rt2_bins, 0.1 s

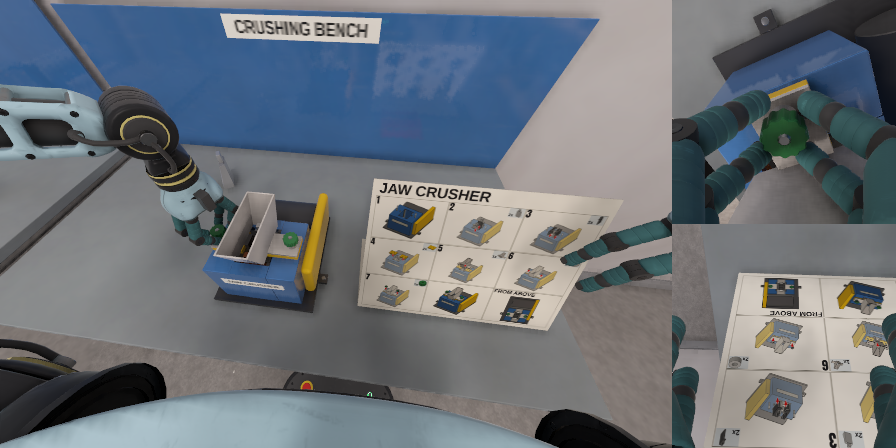R 284 -369 271, 0 0 -100, 0 100 0, 112, tips 19 -66 131, 19 66 131, -19 66 131, -19 -66 131. L 365 265 179, 0 0 -100, 90 -44 0, 15, tips 19 15 131, 19 -16 131, -19 -15 131, -19 15 131. Camera 126 6 542, 60 5 -79, 9 -100 0

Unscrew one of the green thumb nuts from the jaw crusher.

0 128 128 128 128 128 128 0 128 128 128 128 128 128 128 128 128 128 128 128 128 128 128 128 128 128 226 128 126 128 128 130 128 128 130 128 128 126 128
